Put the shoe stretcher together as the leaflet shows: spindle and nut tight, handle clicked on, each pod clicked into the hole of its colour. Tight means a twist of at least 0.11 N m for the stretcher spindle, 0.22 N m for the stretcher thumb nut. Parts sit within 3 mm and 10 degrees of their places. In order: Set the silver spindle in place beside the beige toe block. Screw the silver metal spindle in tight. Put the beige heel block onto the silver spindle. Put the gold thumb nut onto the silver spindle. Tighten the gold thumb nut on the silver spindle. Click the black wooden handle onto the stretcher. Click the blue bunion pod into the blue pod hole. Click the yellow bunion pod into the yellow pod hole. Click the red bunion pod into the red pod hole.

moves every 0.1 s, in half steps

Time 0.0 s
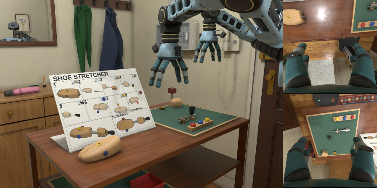C512 R581522544502600500419501441112t519434631i519566631m481566631r481434631e650499554 L524536465501600499581499559112t519566631i519434631m481434631r481566631e560472396

R504498498 L504498498
B501503503
B503510511
R502500499 B505520522
B507530534
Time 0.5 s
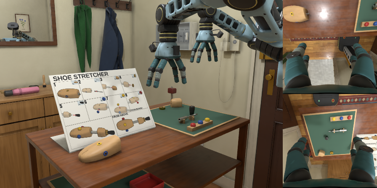C512 R573522539501600500422501437112t519434631i519566631m481566631r481434631e643499552 L520536457501600499578500562112t519566631i519434631m481434631r481566631e558472391

B509539544
B510546553
B511552559
B511558565
L477514498 B512559566
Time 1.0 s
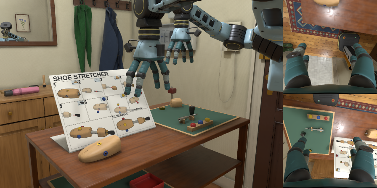C512 R538521507501600500436501423112t519434631i519566631m481566631r481434631e603498535 L502535416501600500564500577112t519566631i519434631m481434631r481566631e550473362

B512559567
B512557564
B511553560
B510547554
B509540546
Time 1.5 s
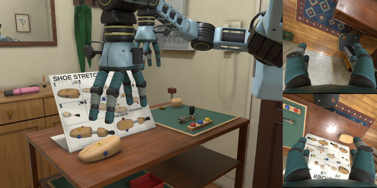C512 R504521466501600501454501411112t519434631i519566631m481566631r481434631e562498507 L488536370501600500546499589112t519566631i519434631m481434631r481566631e548473326

R492504500 B508532537
B506523526
B503513514
hold
hold
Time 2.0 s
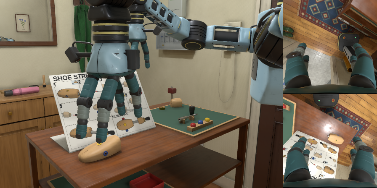C512 R496521450501600502460502408112t519434631i519566631m481566631r481434631e549499495 L487536353501600501540499592112t519566631i519434631m481434631r481566631e548473314

hold
hold
hold
hold
hold
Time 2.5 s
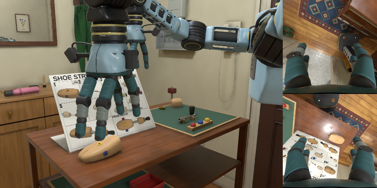C512 R495522452501600501460501408112t519434631i519566631m481566631r481434631e549499495 L486536355501600500540499592112t519566631i519434631m481434631r481566631e547474314

L496500504
hold
hold
hold
hold
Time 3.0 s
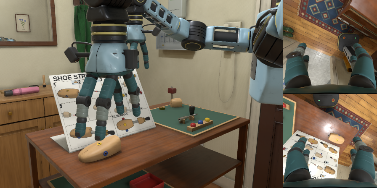C512 R495522452501600501460501408112t519434631i519566631m481566631r481434631e549499495 L486536355501600500540499592112t519566631i519434631m481434631r481566631e546474314

hold
R496506502 L496506504
R494520501e501520508 L494520503e524506499
R494540501e501538508 L493538505e524524499
R494558501e501554508 L494556503e524540499
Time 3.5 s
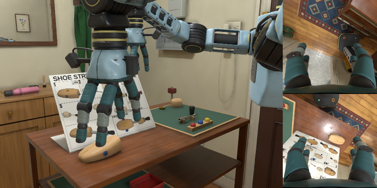C512 R496524452501600501460501408112t519434631i519566631m481566631r481434631e549501495 L486539355501600500540499592112t519566631i519434631m481434631r481566631e546476314

R494564499e501560508 L494562503e526544499
R496562500e501560508 L494562503e526544499
R496550500e502552504 L496550504e526540499
R496532502 L496530504
L496514504
